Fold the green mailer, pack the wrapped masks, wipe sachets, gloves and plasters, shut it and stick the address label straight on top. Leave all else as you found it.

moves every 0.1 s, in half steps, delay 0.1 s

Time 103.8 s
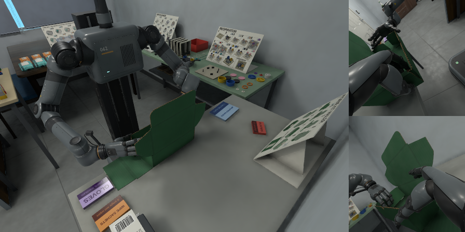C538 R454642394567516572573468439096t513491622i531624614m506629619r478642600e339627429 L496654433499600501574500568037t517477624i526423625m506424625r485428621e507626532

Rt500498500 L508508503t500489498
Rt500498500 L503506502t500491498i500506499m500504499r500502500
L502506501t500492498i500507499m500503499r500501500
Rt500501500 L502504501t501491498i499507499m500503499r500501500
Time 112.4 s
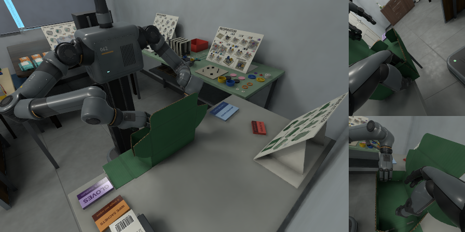C538 R466624392512592537598483510068t517504624i527589625m506589624r484589621e351596389 L499656434499600501575500566003t517459622i525440624m506439623r486438620e508625532

R543504526473474493500
R546504525475476494500
R548504526475476494500
R545504530474474492500 Lt503478490m500511495r500504499
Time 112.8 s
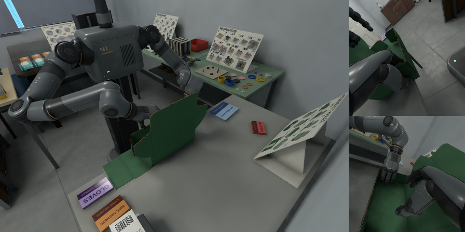C538 R476625397511597520593483532068t517504624i527589625m506589624r484589621e362598386 L499656434499600501575500566003t517459622i525440624m506439623r486438620e508625532

R547506531477474491500
R562516537487476494500
R578526545496476495500
R582532546501476496500
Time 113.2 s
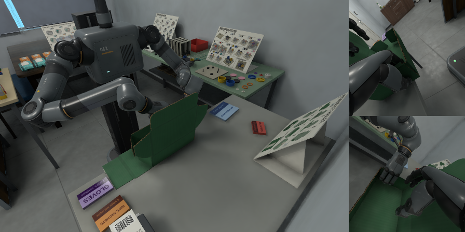C538 R487627403513599507584485552068t517504624i527589625m506589624r484589621e376600384 L499656434499600501575500566003t517460622i525440624m506440623r486439620e508625532

R578534543502480497500
R556538532502488497500
R533538519
R513524506
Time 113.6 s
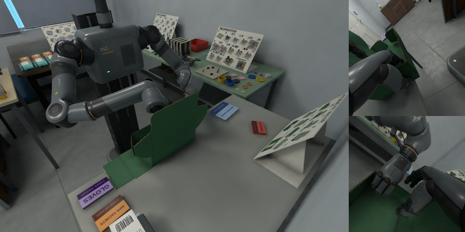C538 R503635412514599510575483564068t517504624i527589625m506589624r484589621e393603387 L500656434499600501575500566003t517460622i525440624m506440623r486439620e508625532

hold
hold
hold
Lt503478491i499518493m500511494r500504498
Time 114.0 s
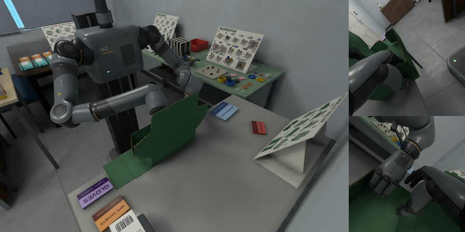C538 R505638413514598511575482564068t517504624i527589625m506589624r484589621e395604389 L499656434499600501575500566003t517460622i525440624m506440623r486439620e508625532

hold
R500500500t500503500i500495500m500494500r500495500 Lt502483493i499514495m500510495r500503499
Rt500509500i499490500m500489500r501489500 Lt502486494i499510496m500508495r500502499
Rt500510500i499489500m500488500r501488500 Lt501488496i500508497m500507496r500501500
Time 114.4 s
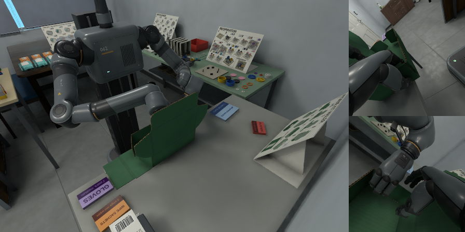C538 R505638413515598511575482563063t517506624i527586625m506586624r484586621e394604388 L499656434499600501575500566004t516460622i525441624m506440623r486439620e508625532

Rt500509500i499489500m500488500r501488500 Lt501490497i500509497m500506497
Rt500509500i500495500m500495500r500495500 Lt501490497i500508497
Rt500508500i500495500m500496500r500495500 Lt501490496i500508497m500505497
Rt500506499i500494499m500497500 Lt501491497m500505498
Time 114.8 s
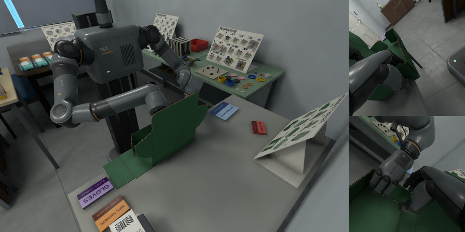C538 R505638413515598511575482563040t517518624i526574625m506574625r485574621e395604389 L499656434499600501575500566004t516461622i525441624m506440623r486439620e508625532

Rt500501500i500497500m500498500 Li500507498m500504498
Rt500504499i500497500 Lt501490497i500508498m500505498
Rt500501500i500501500 Li500508497
hold
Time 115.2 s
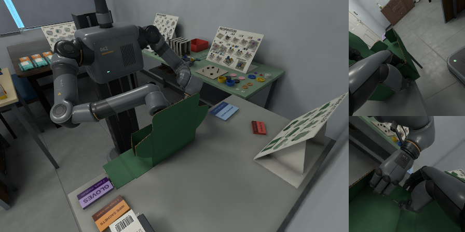C538 R505638413515598511575482563032t517522624i526570625m506571624r485571621e395604389 L499656434499600501575500566005t516462622i525441624m506440623r486439620e508625532

hold
Li500507498
Li500507498
Lt501491497
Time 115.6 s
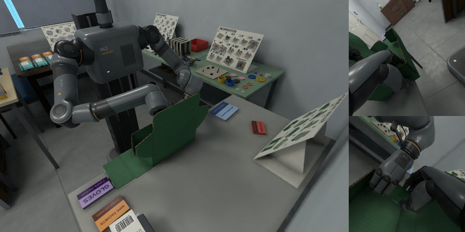C538 R505638413515598511575482563032t517522624i526571625m506571624r485571621e395604389 L499656434499600501575500566005t516462623i525441624m506440623r486439620e508625532

hold
hold
R503502502 Lt501492497m500504498
R508506503 Li500507498
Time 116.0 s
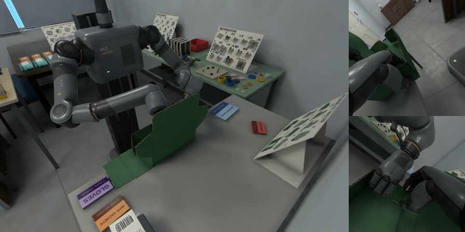C538 R505638413515598511575482563032t517522624i526571625m506571624r485571621e395604389 L499656434499600501575500566005t516462623i525441624m506440623r486439620e508625532

R508508503
R503510502 Lt501491497
R500510500
R498510499
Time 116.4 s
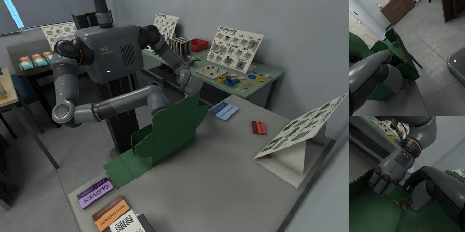C538 R506640413514598511575482563032t517522624i526571625m506571624r485571621e396605389 L499656434499600501575500566005t516462622i525441624m506440623r486439620e508625532

R498514499
R498518499
R498522499
R500528497m500502501
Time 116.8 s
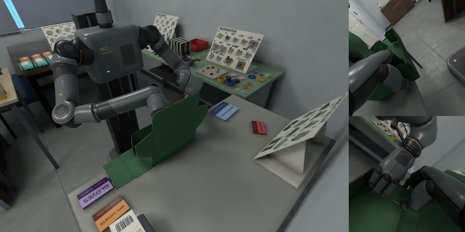C538 R506640414516598511575481563032t517522624i526572624m506570623r485571621e395605389 L499656434499600501575500566005t516462622i525441624m506440623r486439620e508625532

R498532496m500503502
R498536496
Rm500504504
Ri500498500m500505504
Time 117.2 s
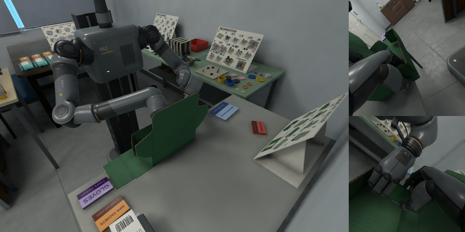C538 R507641414518598511574479563031t517522624i526572625m506569622r485571621e395606390 L499656434499600501575500566005t516462623i525441624m506440623r486439620e508625532

Rm500506505
Ri500498500m500507505
Ri500497500m500508506 Lt502493498i500505498m500503499r499500500
Lt501498500i500502500m500501500
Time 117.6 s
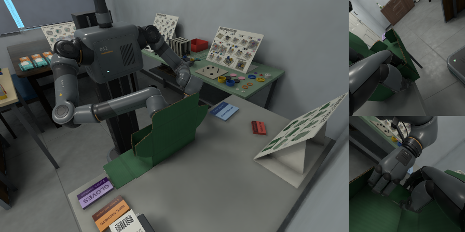C538 R507641414518598511574479564031t517522624i526572625m506568622r485571621e395606390 L499656434499600501575500566005t516462623i525441624m506440623r486439620e508625532

Rm500509506 Lt500501500i500499500m500499500
Rm500510506 Lr500499500
Ri500496500 Li500499500m500499500r500501500
Rm500511506
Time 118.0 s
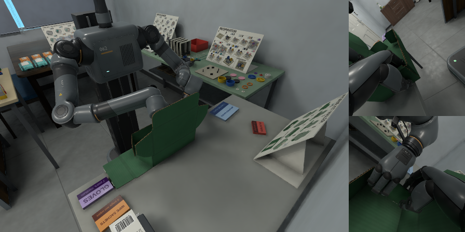C538 R506641414518598511574479563032t517522624i526573625m506569623r485571621e395606390 L499656434499600501575500566009t516465623i525440625m506439623r486439620e508625532

R498534496i500495499
Rm500512505
Ri499494499
Rm500513505
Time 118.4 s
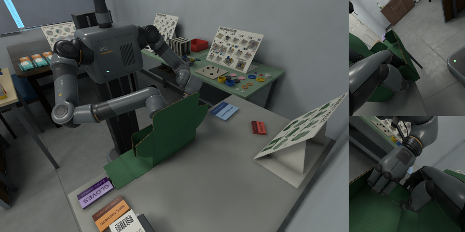C538 R506641414518598511574479563032t517522624i526574625m506569624r485571621e395606390 L499656434499600501575500566009t516465623i525439625m506439623r486440620e508625532

Ri499493498m500513505 Lt500498499
Ri499492498m500513505 L505504496
Rm500514505 L508504496
Ri499491498
Rm500515505
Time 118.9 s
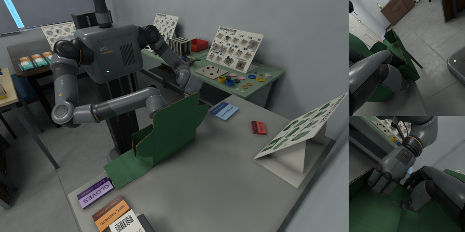C538 R506641414518598511575479563033t517522624i526574625m506570624r485571621e395607390 L499656434499600501575500566009t516464623i525439625m506439623r486440620e508625532

Ri499490498 L505504496
hold
Ri499489498m500516505 Lt500503500i500496499m500495500r500496500
Lt501513500i501488499m500488501r499491500
Ri499488498m500517505 Lt501516501i501488500m500488502r499487500
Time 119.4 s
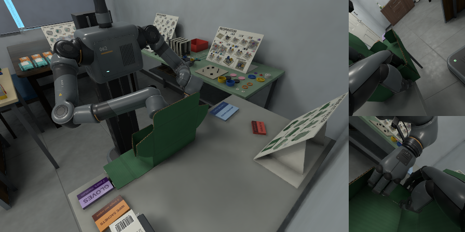C538 R506641414518598511575479563033t517522624i526574625m506570624r485571621e395607390 L499656434500600501575500566010t516465622i525439625m506438623r486439620e508625532

Lt501511501i501493501m500493501r499492501
Ri499487497m500517505 Lm500499501
Rm500517505 Lm500501500
Ri499486497m500518505
Ri499486497
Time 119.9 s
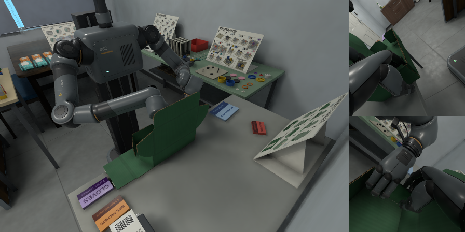C538 R506641414518598511575479563033t517522624i526574625m506570624r485571621e395607390 L499656434499600501575500566035t517479623i526428625m506428625r485428621e508625532

R498528496i499485497
R498514496m500519505e505490493
R498498499i499484497
R500486500i499484496
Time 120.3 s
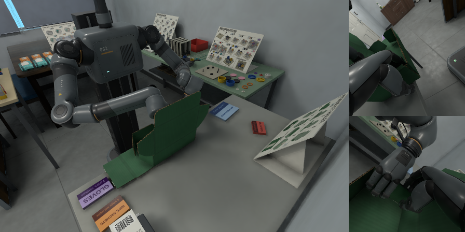C538 R506640413517598511575480563034t517522624i526570625m506575627r485571621e395606389 L499656434499600501575500566035t517479623i526428625m506428624r485428621e508625532

R502474501i500502500m500502499
Ri501511502m500492498
R497494500i501511503m500486497
Rm500488497
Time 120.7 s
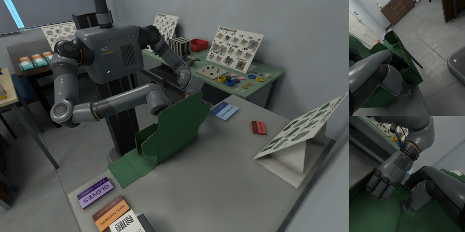C538 R506637413515598511575482563035t517522624i525565623m506584628r485571621e395604388 L500656433499600501575500566035t517479623i526428625m506428624r485428621e508625532

Ri500503501
Ri500501500
hold
L496498502
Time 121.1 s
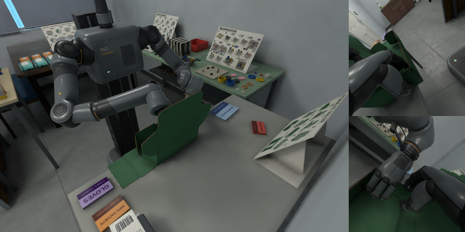C538 R506637413514598511575482563033t517522624i526571625m506572625r485571621e395603388 L500656433499600501575500566035t517479623i526428625m506428624r485428621e508625532

L496498502
hold
hold
R464472489497504505500t500495500i500505500m500504500r500505500 L510494510500498500500
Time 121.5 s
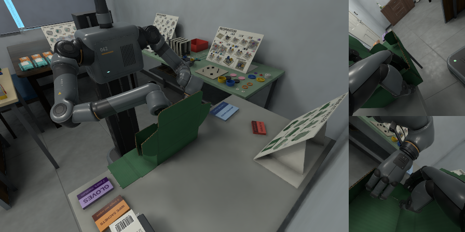C538 R506637413515598511575482563033t517522624i526571625m506572625r485571621e395603388 L499656434499600501575500566035t517479623i526428625m506428624r485428621e508625532

R429448476493510510500t500489500i501511500m500510500r499511500 L521484519
R414448469500516510500t500485500i501515500m500515500r499513500 L514470515500498500500
R415462467510522510500t500487500i501513500m500513500r499513500 L504458505
R421476466517526510500 L511444488
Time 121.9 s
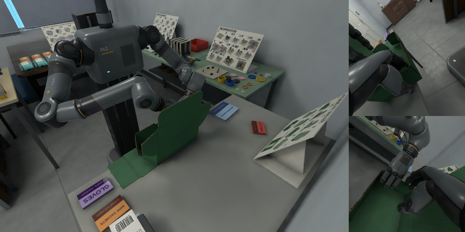C538 R494629409510599508580487558052t517513624i527582625m506582625r484581621e385600384 L502653436499600501575500567035t517479623i526428625m506428624r485428621e509624534

R425484464522528511500t500496500 L523436477
R427486465525530510500 L540442489
R428486466526530508500 L544456507
R440494467528528505500 L529474511
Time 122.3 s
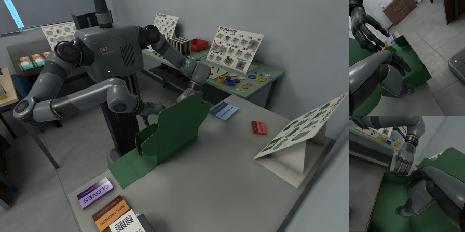C538 R475624401507597523592485535068t517504624i527589625m506589625r484589621e366598385 L508639434499600501574500567035t517479623i526428625m506428624r485428621e514620530

R454504468528526502500
R461510465529524501500
R463510466530524499500
R461510465530526499500e449496523
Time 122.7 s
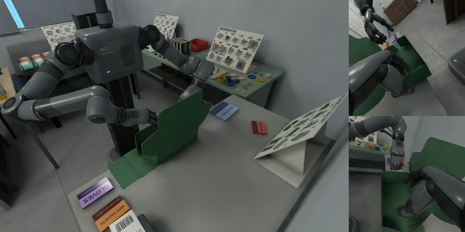C538 R465624395513590541597481513068t517504624i527589625m506589625r484589621e352597389 L511637435499600501574500567035t517479623i526428625m506428624r485428621e515618530

R460510467530526499500
R459510468528524498500
R459510471528524498500
R460510469530526499500
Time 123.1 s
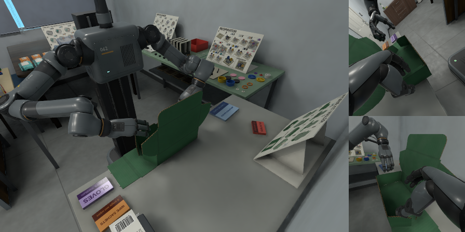C538 R458626389522581555597479492068t517504624i527589625m506589625r484589621e342597394 L511637435499600501574500567035t517479623i526428625m506428624r485428621e515618530

R462510471530526499500
R466516471527526497500
R472524470523528495500
R479530471520530492500
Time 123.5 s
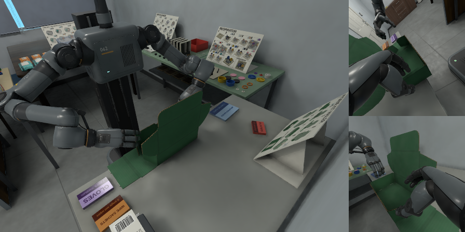C538 R450628382538565566592481466068t517504624i527589625m506589625r484589621e334598401 L511637435499600501574500567035t517479623i526428625m506428624r485428621e515618530

R482534473519532491500
R482534473519532491500
R482536473520532492500e482516532
R487538474517532493500
